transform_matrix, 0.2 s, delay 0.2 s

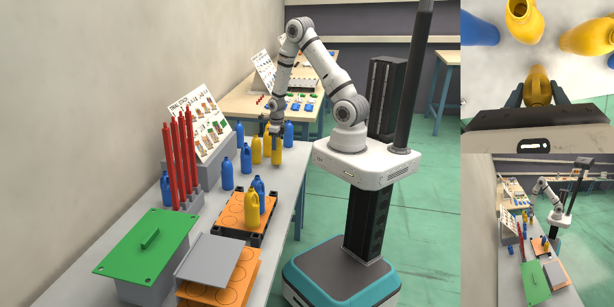R 126 -392 119, 0 0 -100, -84 -54 0, 54. Base. Camera 1151 886 868, -45 -78 -43, -85 52 -5
matrix: 0.539 -0.842 0.000 0.126 -0.842 -0.539 -0.002 -0.392 0.002 0.001 -1.000 0.119; gripper: 0.054
base: 0.000 0.000 0.000

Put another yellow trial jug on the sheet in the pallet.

matrix: 0.622 -0.783 0.001 0.127 -0.783 -0.622 -0.004 -0.392 0.004 0.002 -1.000 0.177; gripper: 0.050
